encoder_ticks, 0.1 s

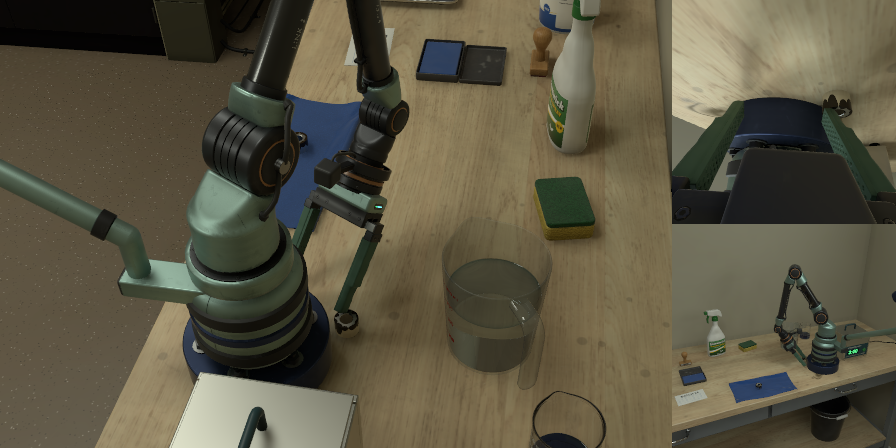R joints 28 28 143 47 0, 94 -50 34, -55 29 -78, -48 -88 0, 80. Camera -598 -287 825, 70 21 -69, 22 -97 -7
2369,2370,3677,2584,2051,80

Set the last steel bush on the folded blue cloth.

2347,2374,3673,2583,2043,80
